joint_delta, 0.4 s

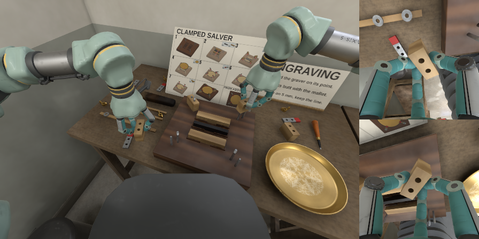R joints 102 48 -92 105 -119 113 -5, 491 -248 929, 4 2 -100, -91 -41 -5, 17, tips 0 -26 146, 6 10 141, -6 10 141. L joints 97 38 -86 123 -119 115 -42, 401 140 906, 0 -1 -100, 1 -100 1, 17, tips 0 27 146, 7 -9 142, -7 -9 142. Torso joints 256. Base. Head 0 49. Camera 104 -1 1289, 66 0 -75, 0 -100 0

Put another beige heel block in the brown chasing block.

R480505501511489481519485t500526487i497481493m503481493 L500500500500500500500485t500472485i503518495m497519496 B500500500
